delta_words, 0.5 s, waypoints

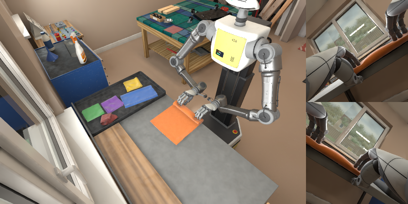R 161 1049 978, -63 62 -47, -49 -79 -37, 35, tips 14 25 134, 25 76 135, 7 76 136, -11 77 131. L 266 1051 840, -63 62 -47, 49 79 37, 35, tips 14 -25 134, 26 -75 136, 6 -76 135, -11 -77 131. Base. Camera 1061, -5 72 70, 100 7 0

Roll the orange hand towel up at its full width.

R left 2 down 1 near 1 tipaway 0 close 1t501502500i500499500m500499500r500498500 L left 1 near 1 tipaway 0 close 1t501498500i499499500m500503501r500502500 B500500500
